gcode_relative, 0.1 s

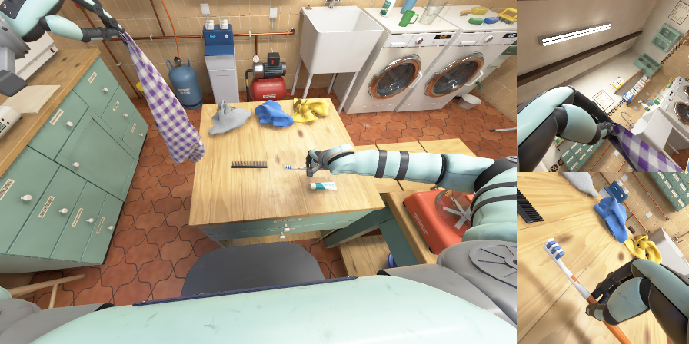R 448 -248 867, 1 1 -100, 100 3 1, 6, tips 14 26 105, 18 45 105, 3 44 106. L 475 201 1300, 54 -54 -64, -46 45 -77, 0, tips 14 -41 102, 16 -48 106, 4 -37 101. Base. Head -6 54. Camera 96 -7 1424, 53 -6 -85, -10 -100 1

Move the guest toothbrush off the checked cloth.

T1 G91 G1 X-0.1 Y-8.5 Z-3.7 A0.0 B0.0 C-0.3 S0.5
T2 G91 G1 X0.1 Y-0.3 Z0.0
